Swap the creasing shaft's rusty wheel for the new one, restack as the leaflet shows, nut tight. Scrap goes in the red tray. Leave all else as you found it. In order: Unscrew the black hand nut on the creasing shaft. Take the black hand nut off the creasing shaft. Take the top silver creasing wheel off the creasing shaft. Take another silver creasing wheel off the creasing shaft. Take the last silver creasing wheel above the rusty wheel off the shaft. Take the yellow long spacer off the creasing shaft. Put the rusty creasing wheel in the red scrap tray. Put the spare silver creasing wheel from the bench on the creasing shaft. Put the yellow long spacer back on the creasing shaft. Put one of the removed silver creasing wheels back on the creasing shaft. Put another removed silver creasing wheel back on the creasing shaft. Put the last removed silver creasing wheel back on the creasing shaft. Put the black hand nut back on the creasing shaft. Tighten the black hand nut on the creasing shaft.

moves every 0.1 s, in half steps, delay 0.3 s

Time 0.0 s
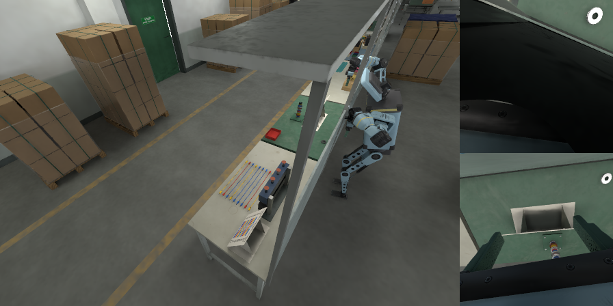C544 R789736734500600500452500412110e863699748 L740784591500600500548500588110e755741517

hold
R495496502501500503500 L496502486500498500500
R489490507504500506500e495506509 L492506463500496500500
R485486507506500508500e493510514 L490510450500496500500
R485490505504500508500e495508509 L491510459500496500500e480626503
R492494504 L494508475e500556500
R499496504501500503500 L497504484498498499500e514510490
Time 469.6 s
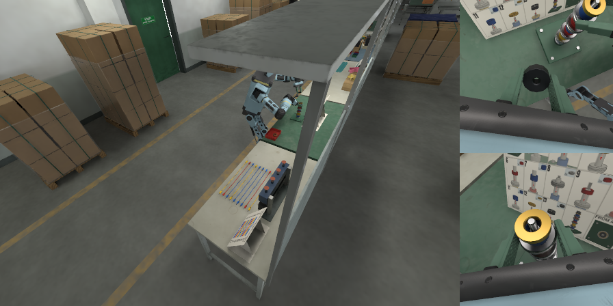C544 R697817775584555507508500400056e617796703 L701800822516588455406500465038e681790913

hold
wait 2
R497502501
R497504501
R498498499
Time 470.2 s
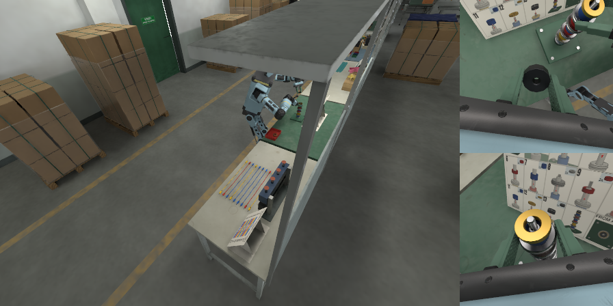C544 R697817775584555507509500400056e617796703 L701800822516588455406500465038e681790913

hold
hold
hold
hold
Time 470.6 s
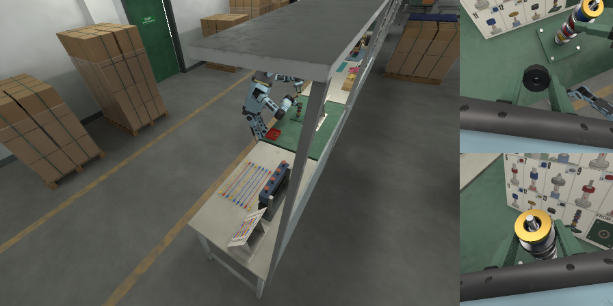C544 R697817775583555507509500400056e616796703 L701800822516588455406500465038e681790913

hold
hold
hold
R500498500
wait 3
R498500499
R498502499
hold
R500502500
R500504500
hold
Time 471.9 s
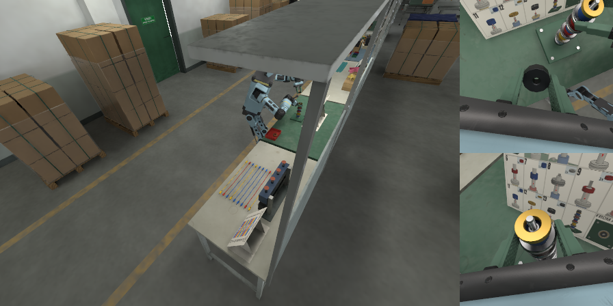C544 R697818775583555507509500400056e616796703 L701800822516588455406500465038e681790913

R498502499
R498502499
R500504500
R499504502
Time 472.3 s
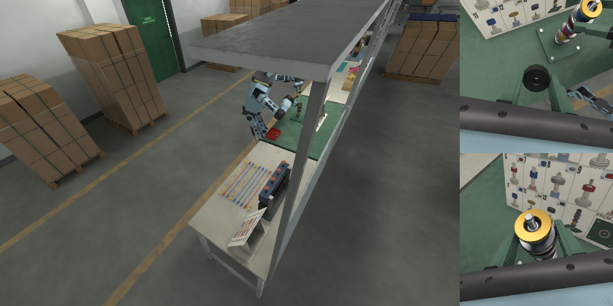C544 R697819775583555507509500400056e616797703 L701800822516588455406500465038e681790913

R497502501
R497504501
R498506499
R500498500500500500500
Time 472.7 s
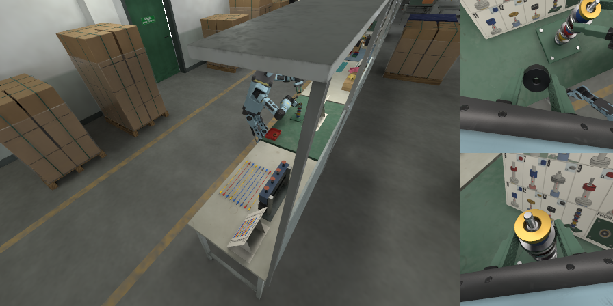C544 R697819775584554507509500400056e616797703 L701800822516588455406500465038e681790913

hold
hold
hold
hold
hold
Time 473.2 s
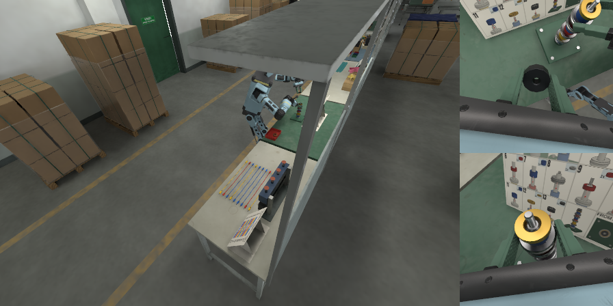C544 R697819775584554507509500400056e616797703 L701800822516588455406500465038e681790913

R500500500500500500517
hold
hold
hold
hold
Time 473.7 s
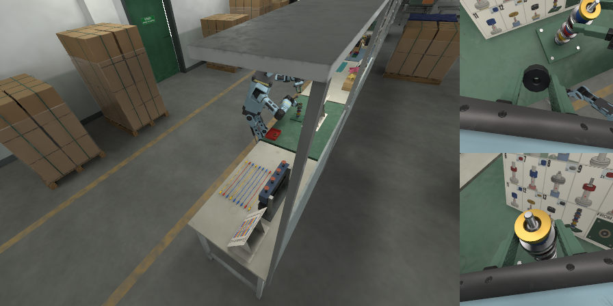C544 R697819775584554507509500400071e616797703 L701800822517588455406500465038e681790913

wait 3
R487500500500500500505 L501498492499486504500
R475500498500500500504 L500498483499472508500
R472500496 L499498478501468509500
R471500498 L498498480499468508500
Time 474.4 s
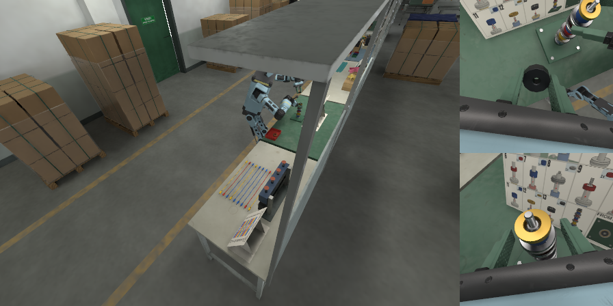C544 R696819775584554507509500400078e616797703 L701800821517588455408498462038e681790912

R471502498 L498496480499468508500
R472502496500500500503 L498498480499466508500
R474498495501498498500 L498498480499466508500
R475496491501496496505 L498498480499468508500
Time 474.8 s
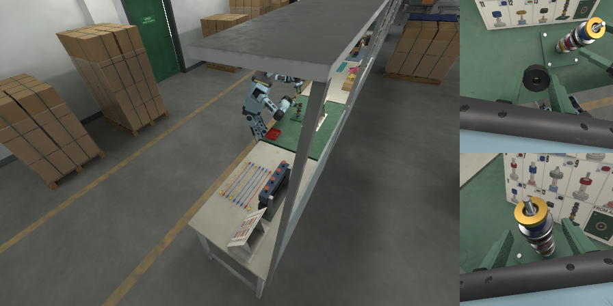C544 R690819775584554507509500400077e612798701 L701800817522589460420493441038e684790905

R476494483503490491500 L498498480499468508500e512486472
R477492475503484484500 L498500480499468508500e514472477
R477490469504480482500 L498498480499468508500e514468479
R476488470505480480504 L496498482499468510500e512468479
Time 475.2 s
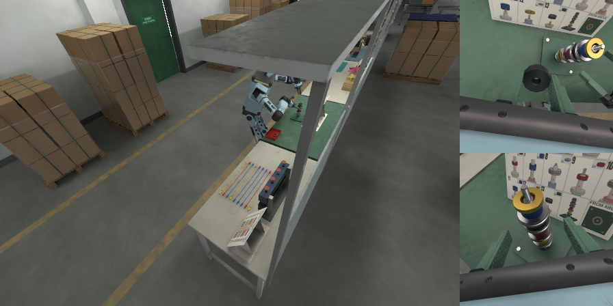C544 R684819773585551511513500401083e606798696 L701800813525590465438488423038e686789898

R476490472505482480500 L496498482499468510500e512466479
R478492473504482482500 L496500482499468508500e511466476
R482494479503486486500 L498498480499468508500e509466475
R488494485501490490500 L498498480501468509500e507468473
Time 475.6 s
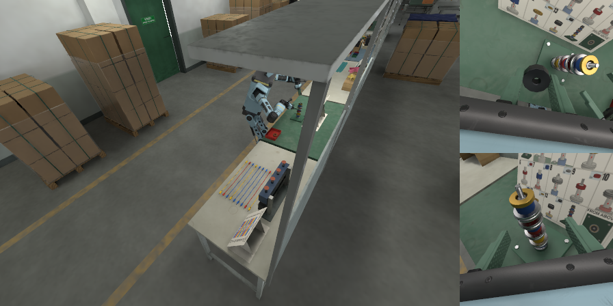C544 R679817766589539525526501404087e589795687 L700799808527592471459484410038e689782894

R494498494 L497500480500468511500e507476468
R499500497501498498504 L497500480499466510500e506478470
L497498480499466508500e506472472
L496496482499468508500e505466474
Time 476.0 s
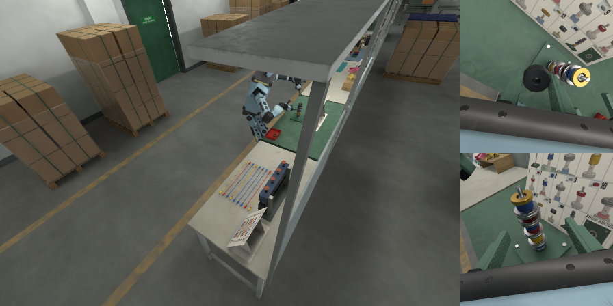C544 R676815763589531532534500406087e580792684 L700799804527594478483482403038e690776888

L496498482499468508500e504468476
L498500482499468508500e503478473
L497498480499468508500e502476471
L497498480499468508500e499472472
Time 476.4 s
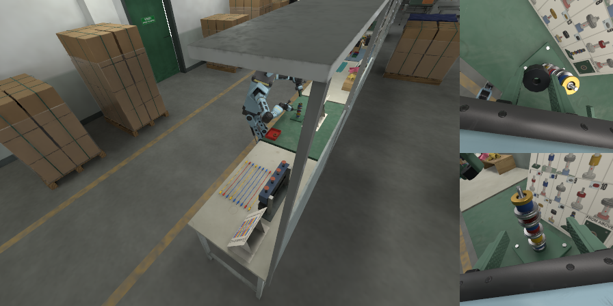C544 R676816763589531532534500406091e580792684 L699799800525595484509481402038e692770882

R500500500500500500503 L497496480499468508500e497480471
L496498482499468510500e498490470
R500502500499500502494 L495500479499466510500e500486470
L495498479499466508500e497476471
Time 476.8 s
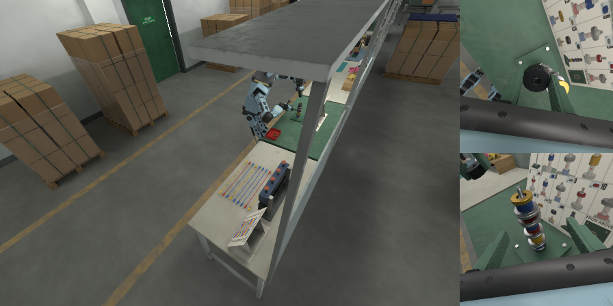C544 R676815763589531532534500406094e580792684 L698799796522597490533482407038e692765876

L495496479499468508500e495478471
L495498479499468508500
L497502480499468508500
L497496480499468508500
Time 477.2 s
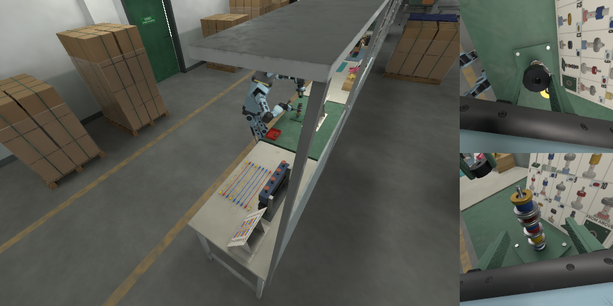C544 R677815763589532532534500406088e580792684 L697799791518598494556485419038e691761870

L495500479499470508500
L495506477500472506500
L495510477500474506500
L495510479500474506500
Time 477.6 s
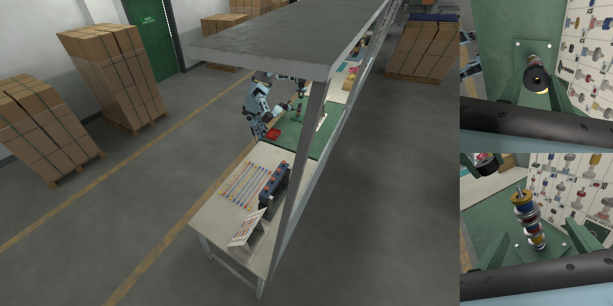C544 R676816763589532532534500406088e580792684 L697799787512599497575489435038e690762863

L495508479499474508500
L495506477499474508500
L495506477500474506500
L495508477498474506500
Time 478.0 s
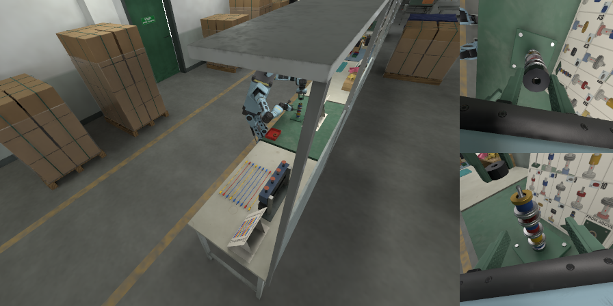C544 R676816763589532532534500406088e580792684 L696801782507600499587493451038e689763857

L495508477498474506500
L497508478500476506500
L498504487501486504500
hold
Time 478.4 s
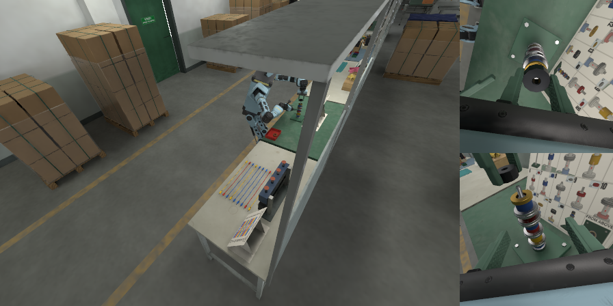C544 R676816763589532532534500406088e580792684 L695803777502600499595498469038e687765852

hold
hold
L500500500
hold
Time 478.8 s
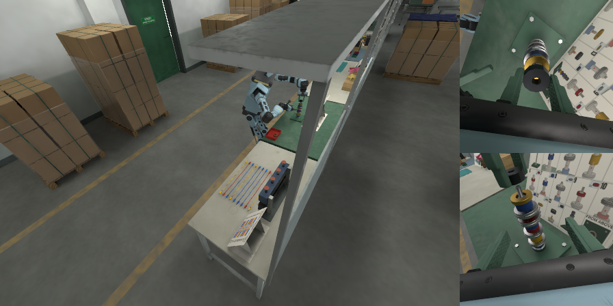C544 R676816763589532532534500406088e580792684 L694803775500600500597500475038e686765850

L500502500
L502504501
L502504501
hold
hold
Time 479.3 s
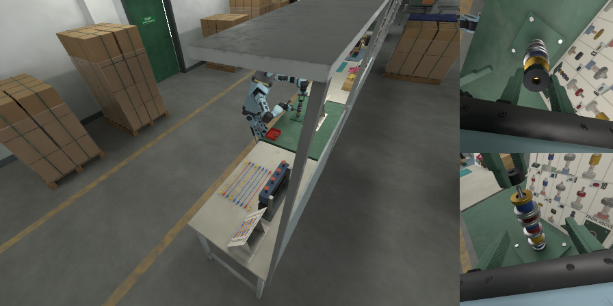C544 R676816763589532532534500406088e580792684 L694804775500600500597500475038e686765850

hold
L500500500
L500504500
L500506500
L500506500
L502506501e501496503
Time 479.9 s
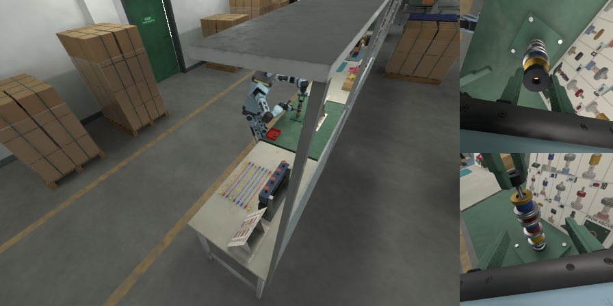C544 R676816763589532532534500406088e580792684 L695805775500600500597500475038e686766850

L502506501
L501506498
L501508498
L500508500
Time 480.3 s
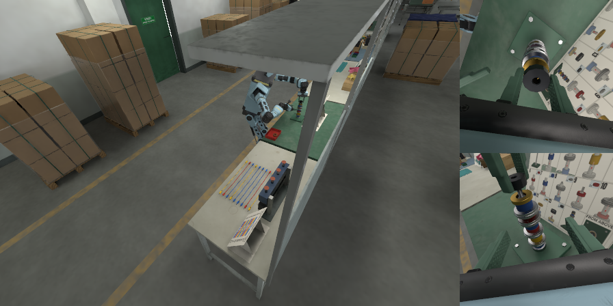C544 R676816763589532532534500406088e580792684 L695806775500600500597500475038e686766851

R500500500 L502506501
L500506500
L500508500
L500508500
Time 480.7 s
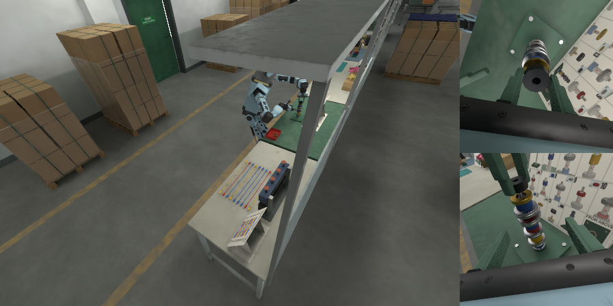C544 R676816763589532532534500406088e580792684 L695808775500600500597500475038e686766851

L501506503
L500500500500500500500
L502500501
hold
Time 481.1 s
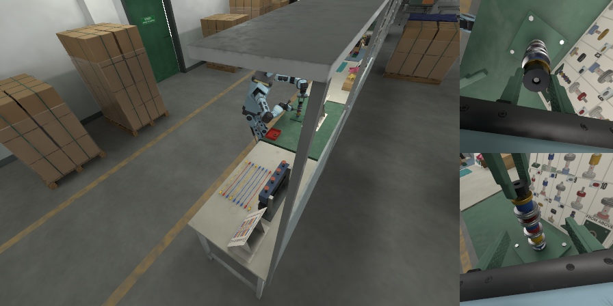C544 R676815763589532532534500406088e580792684 L694809775500600500597500475038e686767851

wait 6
L504502501
L504502501500502500500
L504504501500528500500
L502504501500560500500
L504502501501578498500
L504502501501582498500
L504504501500582500500
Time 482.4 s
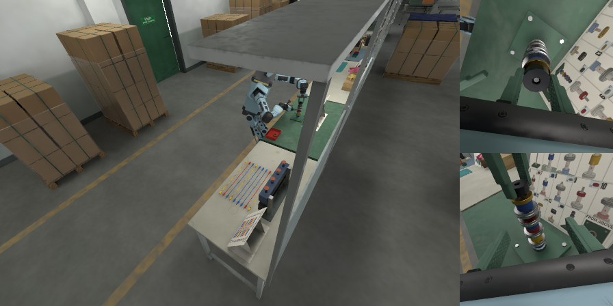C544 R676815763589532532534500406088e580792684 L694809775500600499592500461038e686767851

L504502501501582498500
L504502501501582498500
L504502501500580500500
L504504501498580499500
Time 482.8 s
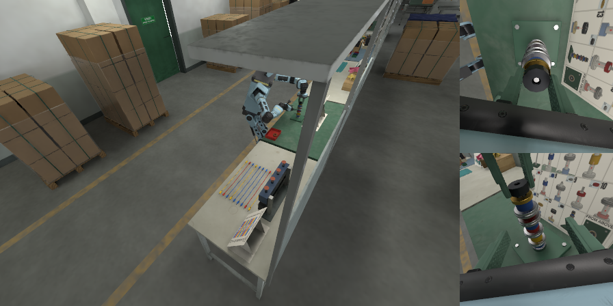C544 R676815763589532532534500406088e580792684 L694809775500600500554500416038e686767851

L504502501499582497500
L504502501501582498500
L504502501500582500500
L504504501498582499500
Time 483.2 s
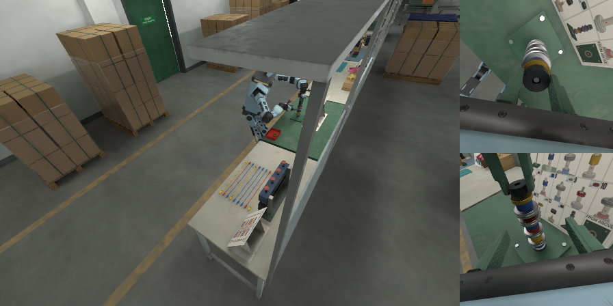C544 R676815763589532532534500406088e580792684 L694809775500600500498500400038e686767851

L504502501499582497500
L504502501500580500500
L502502501500580500500
L503502499498582499500
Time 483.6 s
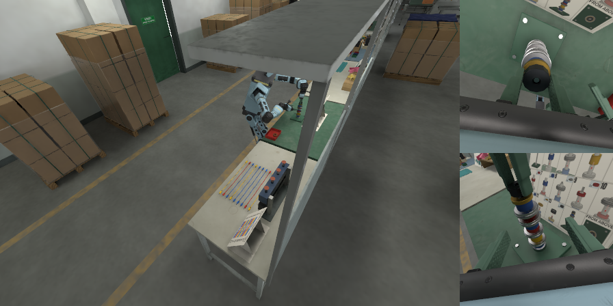C544 R676815763589532532534500406088e580792684 L694809775500600500442500419038e686767851

L503504499500582500500
L502502501498582499500
L502502501498580499500
L502502501500580500500
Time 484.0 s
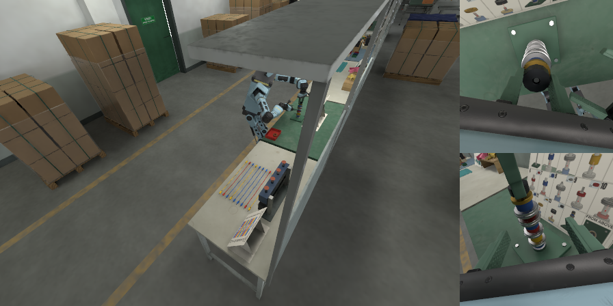C544 R676815763589532532534500406088e580792684 L695809775500600500406500466038e686767851

L502502501501582498500
L502502501501582498500
L502502501500580500500
L502502501500580500500
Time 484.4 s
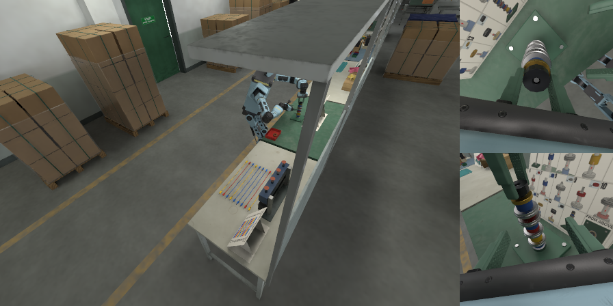C544 R676815763589532532534500406088e580792684 L695809775500600500403500524038e686767851

L502502501501580498500
L502502501501580498500
L502502501500580500500
L502502501498582499500
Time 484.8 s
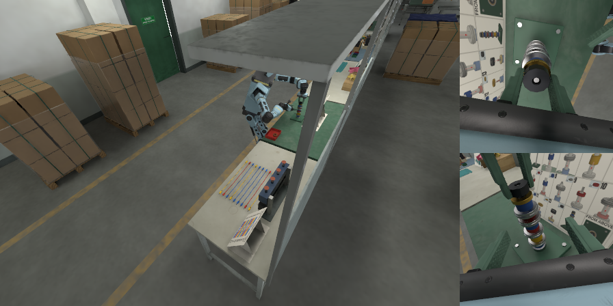C544 R676815763589532532534500406088e580792684 L695809775500600500434500575038e686767851

L502502501499582497500
L502502501499580497500
L502502501498580499500
L502502501500580500500
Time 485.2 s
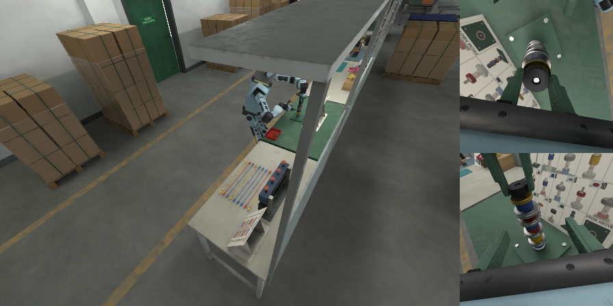C544 R676815763589532532534500406088e580792684 L695809775500600500488500599038e686767851

L502502501498580499500
L502502501498576499500
L502502501500550500500
L502502501500520500500
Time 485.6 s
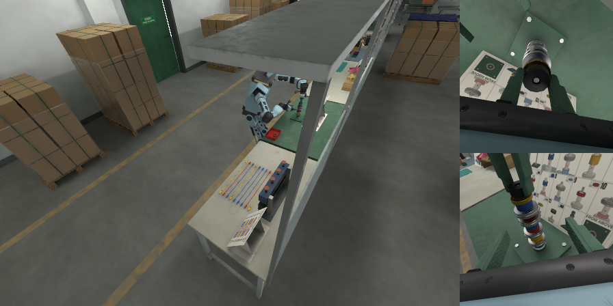C544 R676815763589532532534500406088e580792684 L695809775500600500546500589038e686767851

hold
hold
L500500500500500500500
hold
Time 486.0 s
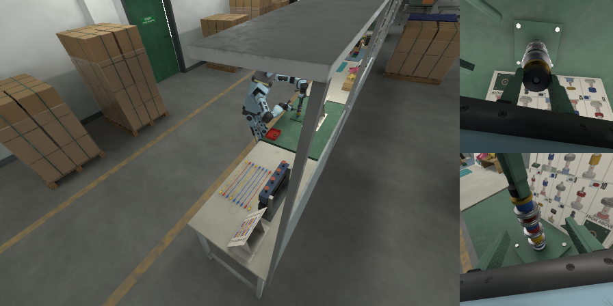C544 R676815763589532532534500406088e580792684 L695809775500600500570500571038e686767851

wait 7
L500500500500500500515
L500500500500500500511
hold
hold
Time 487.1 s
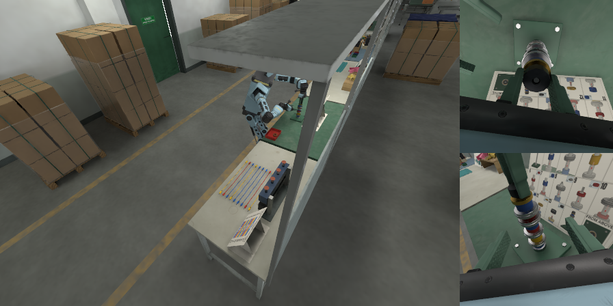C544 R676815763589532532534500406088e580792684 L695809775500600500570500571048e686767851

L500500500500476500500
L501502503500432500500
L501504503500402500500
L500502500500392500500
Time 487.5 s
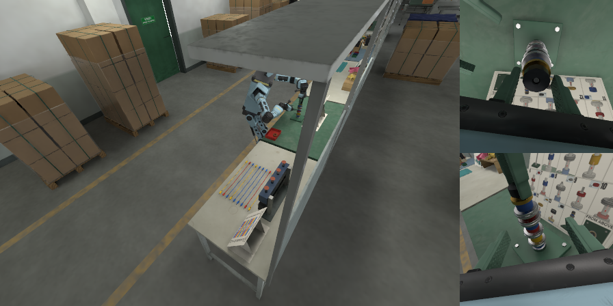C544 R676815763589532532534500406088e580792684 L695809775500600500566500576049e686767851

L498500499500392500500e500502500
L501500498500392500500
L503500499500392500500
L500500500500392500500
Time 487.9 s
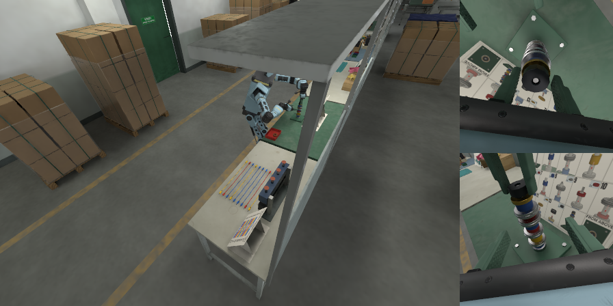C544 R676816763589532532534500406088e580792684 L695810775500600500495500600049e686768851

L500500500500392500500
L500500500500390500500e500504500
L500500500500390500500e500502500
L500500500500392500500e499496502
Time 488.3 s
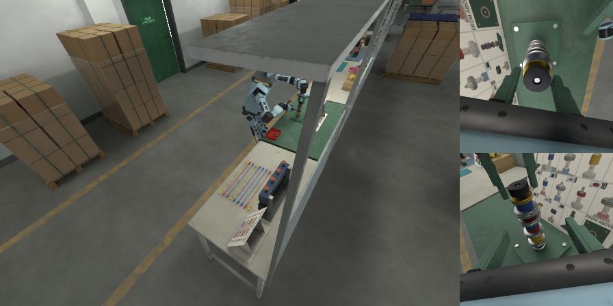C544 R676815763589532532534500406088e580792684 L695810775500600500425500566049e686770850

L498500499499392502500e501488504
L500500500499392502500e501490503
L501502503500392500500e502502501
L500500500500392500500e500506500
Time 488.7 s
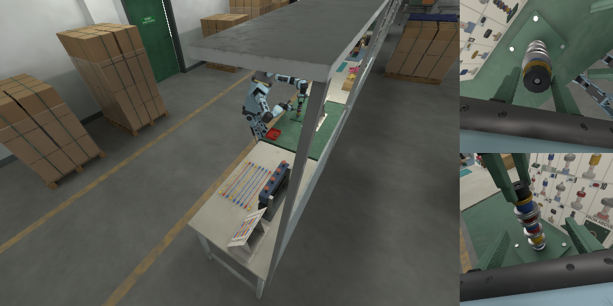C544 R676815763589532532534500406088e580792684 L695809775500600500400500491049e686769850

L500500500500392500500
L500500500500392500500
L498502499499390502500e500500500
L498500499499390502500e503486503
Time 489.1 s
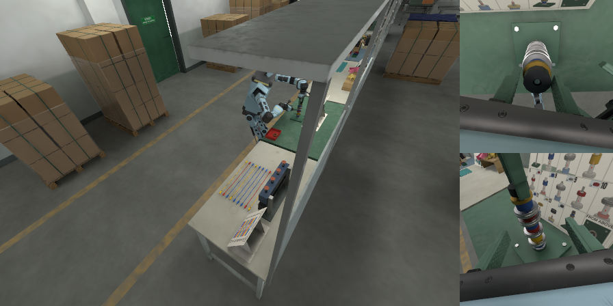C544 R676815763589532532534500406088e580792684 L695809775500600500437500422049e686770850

L500498500500392500500e501488503
L499500502500392500500e500502500
L500498500500392500500e498506499
L500502500500392500500e499508497
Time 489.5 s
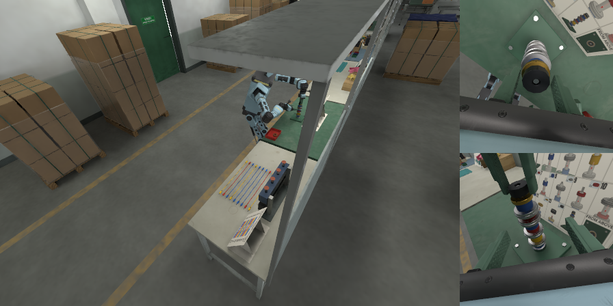C544 R676816763589532532534500406088e580792684 L695810775500600500513500401049e686769850

L500500500500392500500e499508497
L500500500500392500500e498508499
L500500500500416500500
L500500500500458500500
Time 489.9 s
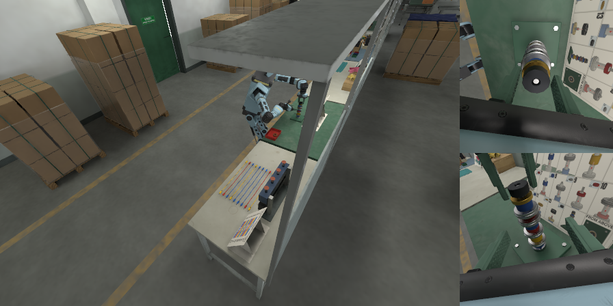C544 R676816763589532532534500406088e580792684 L695810775500600500580500440049e686770850

hold
hold
L500498500
L500498500500500500493
